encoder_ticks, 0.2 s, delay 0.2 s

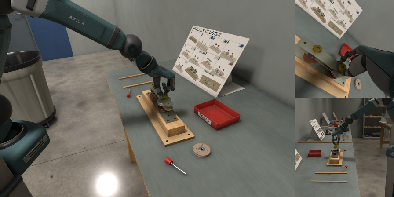R joints 64 19 106 18 0, 324 -506 130, 0 0 -100, 44 -90 0, 2, tips 1 35 124, 29 58 125, 7 45 69. Torso joints 580. Base. Camera -323 -593 505, 84 20 -51, 19 -98 -7
2776,2266,3254,2254,2045,2,1,35,124,29,58,125,7,45,69,580,0,0,2048

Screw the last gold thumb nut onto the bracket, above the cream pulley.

2776,2266,3253,2253,2046,0,13,41,123,23,51,123,7,44,68,580,0,0,2048
